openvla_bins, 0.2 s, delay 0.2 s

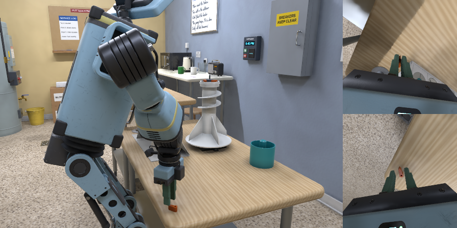R -5 265 827, 1 97 24, 46 -22 86, 25. L -77 26 1680, 1 97 24, 71 16 -69, 8. Base. Camera 494, -1 -97 -24

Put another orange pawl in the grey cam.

128 128 128 128 128 128 58 132 95 120 128 123 128 0 128 128 128
